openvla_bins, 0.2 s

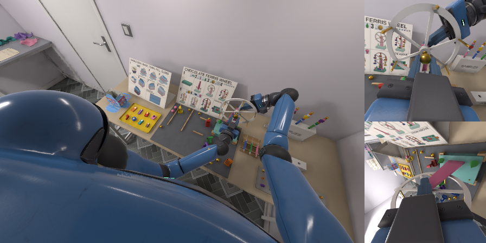R 356 -84 743, -66 16 73, 63 65 42, 0. L 310 -17 719, 53 -67 53, 85 45 -28, 27. Base. Camera 823, 0 -55 -84

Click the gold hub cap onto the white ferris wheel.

128 128 128 128 128 128 0 129 127 129 128 129 127 51 128 128 128
